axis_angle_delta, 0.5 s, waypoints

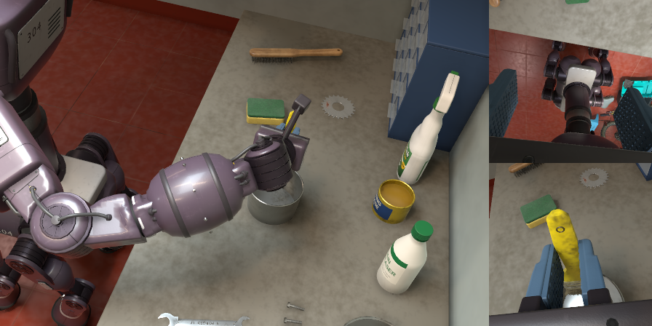R 750 -97 201, 7 90 -44, 100 -8 0, 18. L 594 152 379, 0 0 -100, 0 -100 0, 94. Camera 786 -843 959, -10 65 -76, 96 25 9

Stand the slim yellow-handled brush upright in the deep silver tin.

right position: 0.1 1.7 -7.6; rotation: -0.99 0.12 -0.03 0.7; gripper: 0.0
left position: 0.0 0.0 0.0
